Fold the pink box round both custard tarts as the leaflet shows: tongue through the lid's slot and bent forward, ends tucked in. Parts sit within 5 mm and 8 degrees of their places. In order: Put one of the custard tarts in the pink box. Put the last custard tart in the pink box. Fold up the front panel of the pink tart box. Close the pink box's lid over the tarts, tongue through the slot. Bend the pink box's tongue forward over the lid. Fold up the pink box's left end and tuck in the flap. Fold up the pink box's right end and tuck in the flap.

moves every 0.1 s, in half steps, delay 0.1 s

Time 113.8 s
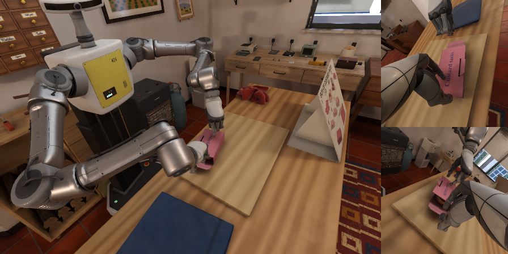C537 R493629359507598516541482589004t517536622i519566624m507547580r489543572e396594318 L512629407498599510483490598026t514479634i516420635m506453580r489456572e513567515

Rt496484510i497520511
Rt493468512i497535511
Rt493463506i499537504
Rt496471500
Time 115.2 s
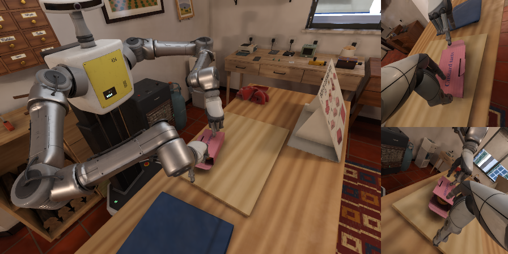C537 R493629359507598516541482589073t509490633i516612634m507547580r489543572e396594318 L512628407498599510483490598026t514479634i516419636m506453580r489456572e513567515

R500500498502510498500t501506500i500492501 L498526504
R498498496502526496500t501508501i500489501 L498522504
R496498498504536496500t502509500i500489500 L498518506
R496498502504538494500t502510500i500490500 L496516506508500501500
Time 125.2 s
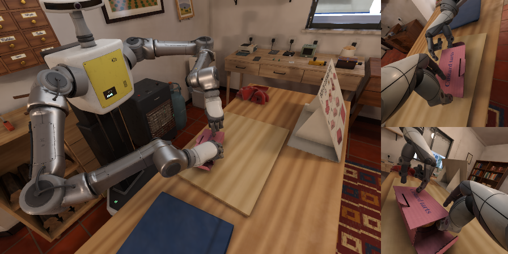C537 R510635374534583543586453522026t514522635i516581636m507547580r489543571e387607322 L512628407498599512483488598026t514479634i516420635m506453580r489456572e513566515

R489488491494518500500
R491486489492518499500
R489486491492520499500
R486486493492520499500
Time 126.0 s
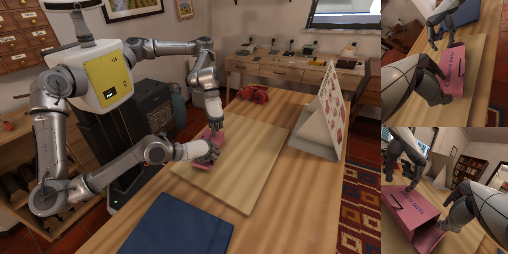C537 R506630368543587525589455503026t514522635i516581636m507547580r489543571e380621330 L512628407498599512483488598026t514479634i516420635m506453580r489456572e513566515

R483490491492518499500
R482492493492518501500
R482496493492520501500
R482500493492520499500
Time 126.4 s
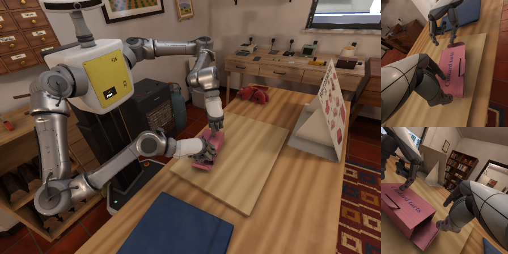C537 R503628366546588516589455494026t514522635i516581636m507547580r489543571e378626334 L512628407498599511483488598026t514479634i516420635m506453580r489456572e513566515

R480500493492518499500
R480502493492518501500
R482506495494520502500
R484510497492520501500e501520522
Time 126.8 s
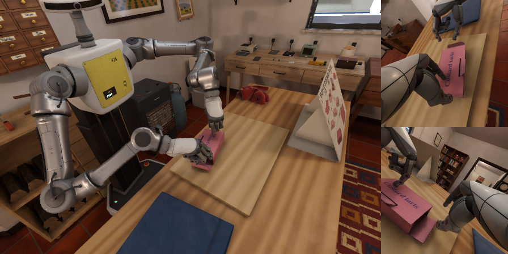C537 R498628363547588503587454483026t514522635i516581636m507547580r489543571e377631338 L512628407498599511483488598026t514479634i516420635m506453580r489456572e513566515

R486514497492518501500
R486516497492520501500
R486522501490524501500
R486526505490526501500
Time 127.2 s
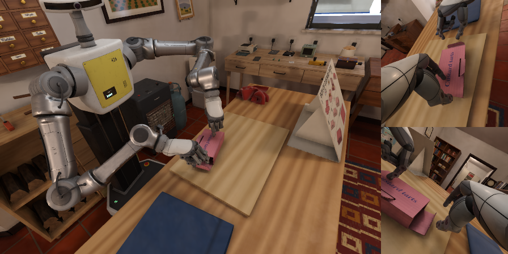C537 R495630362546588492584453473026t514522635i516581636m507547580r489543571e376636344 L512628407498599511483488598026t514479634i516420635m506453580r489456572e513566515

R492518505492518499500
R498506504496508500500
hold
hold
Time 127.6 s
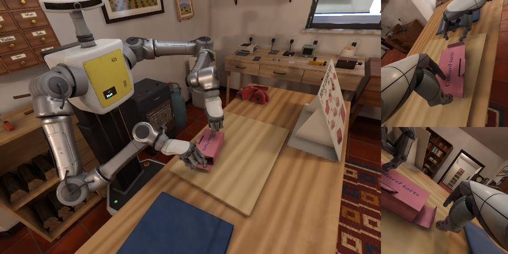C537 R493634362545588482580452465026t514522635i516581636m507547580r489543571e377641350 L512628407498599511483488598026t514479634i516420635m506453580r489456572e513566515

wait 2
R500500498
hold
Li499495501
hold
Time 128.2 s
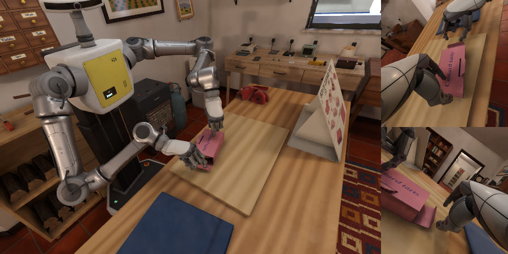C537 R493634362544588482580452465026t514522635i516581636m507547580r489543571e377641350 L512628407498599511483488598026t514479634i516420635m506453580r489456572e513566515

hold
R500510502498502500500
R500522504498506500500
R501522510498510500500
R505510516498510498500
R507498516500504502500t500498500
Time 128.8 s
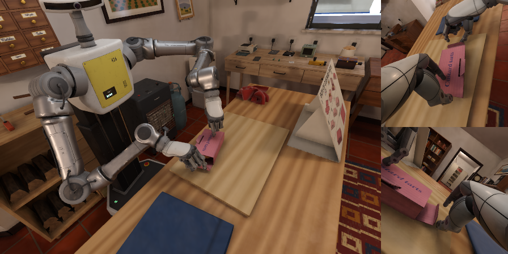C537 R493637362544587479579451463025t514523635i516581636m507547580r489543571e377643353 L512628407498599511483488598026t514479634i516420636m506453580r489456572e513566515

R507490512504494506500
R507484510503486508500t499496500
R507480510505482510500
R507482510507480514500t499497499
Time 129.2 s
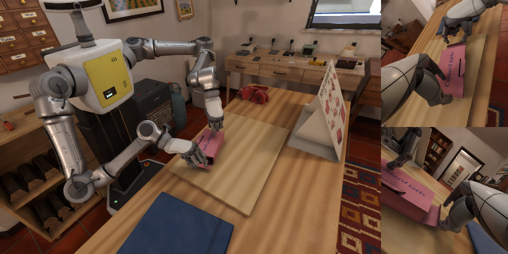C537 R494636365542589480581454463025t514523634i516581636m507547580r489543571e380642353 L512628407498599511483488598026t514479634i516420636m506453580r489456572e513566515

R509486511509480521500e533462458 Li500494500
R511490513509482523500e543460463
R513490513507486522500
R511492515505490518500
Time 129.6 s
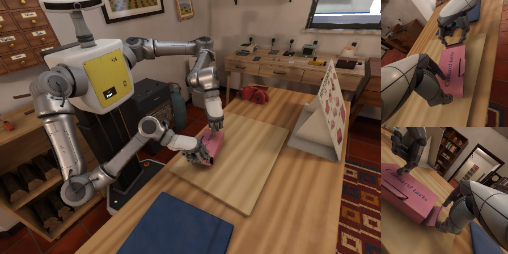C537 R496633367531594491591467474028t514520634i516581636m507547580r489543571e387635346 L512628407498599511483488598026t514479634i516420635m506453580r489456572e513566515

R509494513503494512500i501498499 Li500494501
R503498508502498506500t500505500i501494499m500500499r500500499
Rt500510499i501489498m500500496r500500497
R500500502t501515498i501486498
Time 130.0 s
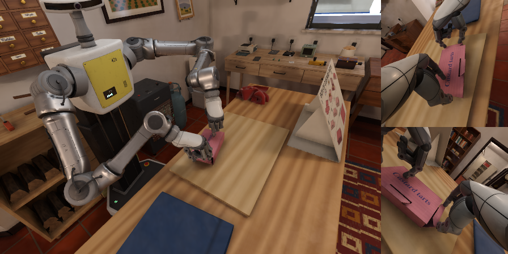C537 R498632370523597494595477478028t514520634i516579635m507547580r489543571e393632344 L512628407498599512483488598026t514479634i516420635m506453580r489456572e513566515

Rt501513498i501490498m500500497r500500497 Li500494502
Rt500506499i500498500m500500497r500500497
Rt499500500i500503501m500500497r500500497
R500502500500502502500t499497501i500506502m500500497r500500497
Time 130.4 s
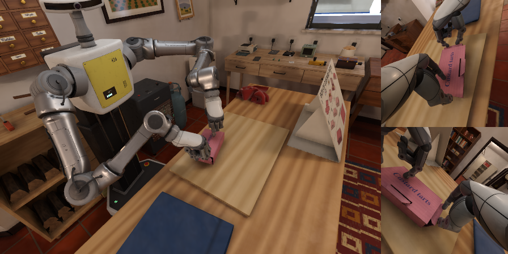C537 R498632370523597494595477478013t515530633i517569633m507547575r489544567e393632344 L512628407498599512483488598026t514479634i516420636m506453580r489456572e513566515

R502502502500506502500t499496501i499507501m500501498r500501498
R504500506500512500500t499496501i499506501m500501500r500501500 L498518506
R503496510498516494500t499496500i499504500m500500502r500501502 L498518506
R501494512497514488500t499497500m500500503 L498520504i499494500
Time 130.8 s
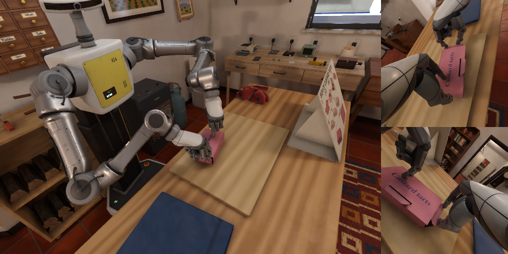C537 R498632370522597494594477474019t515527634i517575635m507548572r489544564e394632345 L512628407498599511483488598026t514479634i516420636m506453580r489456572e513566515

R499492512493508480500i500502500m500500503r500499502 L498520504
R499490514492500475500t499496501i500503501m500500506r500499505
R500500500500500500500r500499505 L500500500500500500500
Rt499496500i500501500m500500502
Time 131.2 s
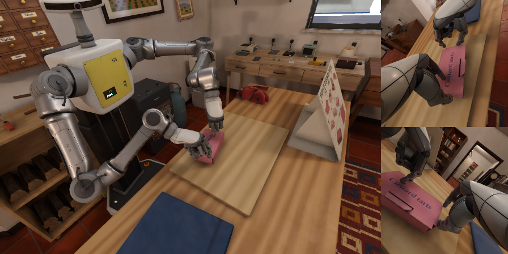C537 R498630372533594488589465470024t514523634i516579635m507547577r489544568e392636349 L512629407498599511483489598026t514479634i516421635m506453580r489456572e513566515

Rt500498500m500500501 L500500500i500494501
Rt500501500 Li500499500
R496496502500500500500t500501500 Li500501500
Rt500501500
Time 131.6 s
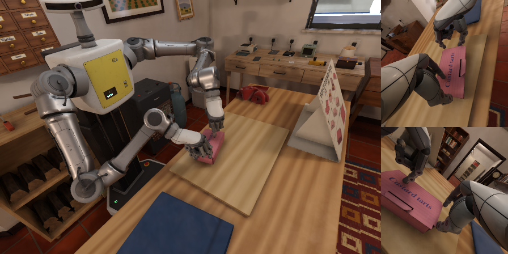C537 R499631371529595490590469469028t514520634i516580635m507547580r489543571e393635348 L512628407498599510483489598028t514479634i516416636m506453580r489456572e513566515

R497496508498500494500 L498510502504500500500i500502500
R499492518495498484500 L498522502508500501500i500503500
R499492522493498482500 L496526504
R501496516
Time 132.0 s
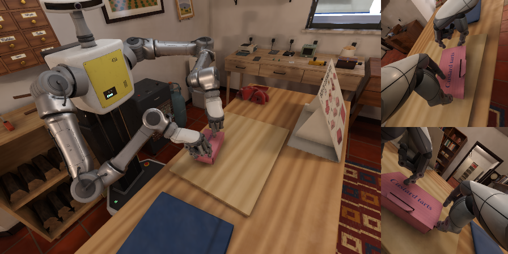C537 R498630373534594489589465470027t514521634i516580635m507547580r489543571e392636349 L512628406498599512483488598027t514479634i516418635m506453580r489456572e513566514

R500494496500496500500 Li501501501
R496484476504494506500
R487470461504494506500
R481458457 Li501500501
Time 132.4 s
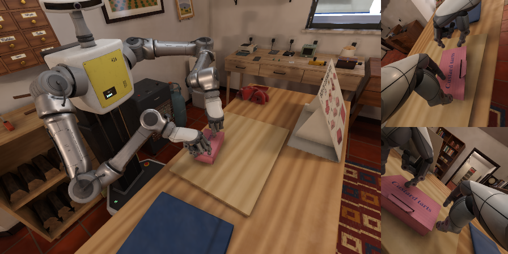C537 R498628372536593489588462473027t514521634i516580635m507547580r489543571e390636348 L512628406498599511483489598026t514479634i516420635m506454580r489456572e513566514

R484466467
R493484486
hold
R502498502
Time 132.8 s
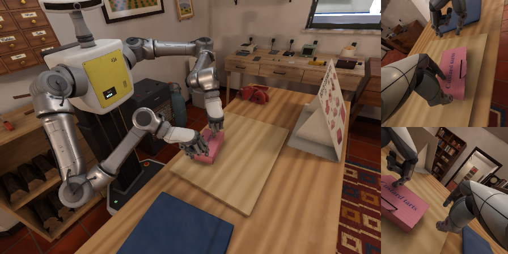C537 R495622366535593490589463474027t514521634i516580635m507547580r489543571e389632343 L512629406499599511483489598026t514479634i516420635m506454580r489456572e513567514

Ri500501500
R496492498t500496500i500504500 L497508514t499504500i501495502
R489480491t499493500i500508500 L499488520t499507499i502490501
R477468484t499490500i500510500e492480475 L504464536t499510499i502486500
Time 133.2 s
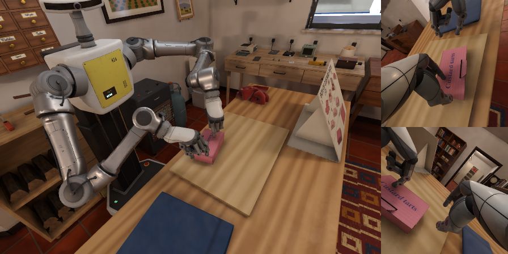C537 R495622365535593490589464474028t514520634i516582635m507547580r489543571e389632342 L512628407498599511483489598028t514480634i516418636m506453580r489456572e513566514

R468462476t498489499i500511500 L510440555t498511499i500487499
R460458473t498489499i500511500 L513430575t498511500i499491499
R456458471t498489500i500510500 L514434587t498511500i498493499
R460462471t498489500i500510500 L513446583t498510500i499493500
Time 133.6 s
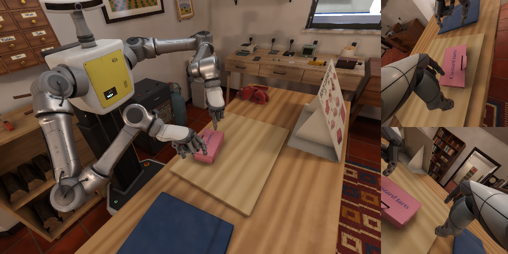C537 R490615361535593490589463474048t511507634i516595635m507547580r489543571e386628337 L514619417498599513483486598049t511493634i517402635m506453580r489456572e512558524

R466470472t498490500i500510500 L511460573t498510500i499491500
R473478476t498490499i500510499 L508474557t498510499i500491499e485470547
R479482483t499494499 L505480544i500494499
R487488491 L500486528
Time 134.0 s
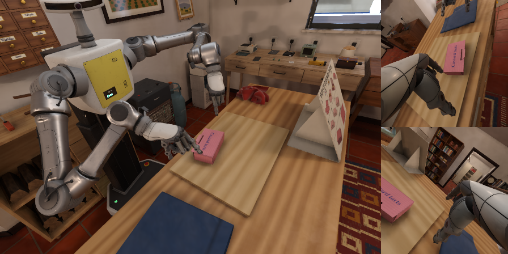C537 R482609355535593490589463474070t509493634i516610635m507547580r489543571e380624332 L516610432498599514483486598069t509507633i516391635m506453580r489456572e508551538

L499494514
hold
hold
hold
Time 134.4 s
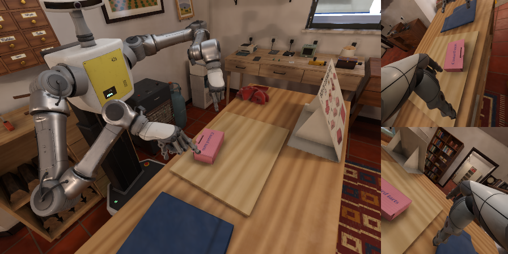C537 R481607354535593490589464474073t509490633i516611635m507547580r489543571e379623331 L517609436498599514483486598073t509510633i516388634m506453580r489456572e507549542

hold
hold
R496498502 L496498500
L496498500
hold
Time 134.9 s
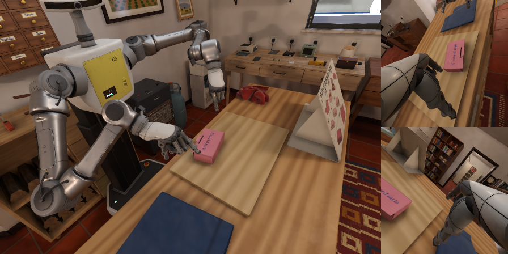C537 R481607354535593490589464474073t509490633i516611635m507547580r489543571e379623331 L517609436498599514483486597073t509510633i516388634m506453580r489456572e507549542

hold
hold
hold
hold
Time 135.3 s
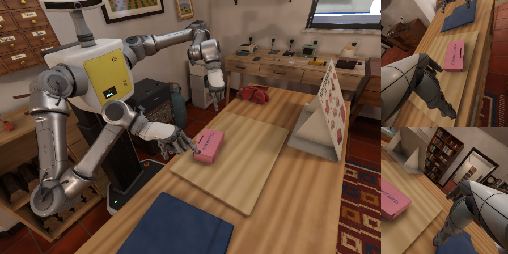C537 R481607354535593490589464474073t509490633i516611635m507547580r489543571e379623331 L516608435498599514483486597073t509510633i516388634m506453580r489456572e507549541

hold
hold
hold
hold
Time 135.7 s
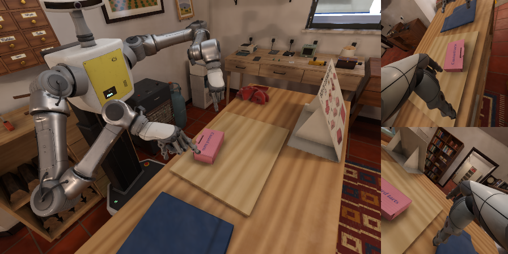C537 R481607354535593490589464474073t509490633i516611635m507547580r489543571e379623331 L516608435498599514483486597073t509510633i516388634m506453580r489456572e507549541

done
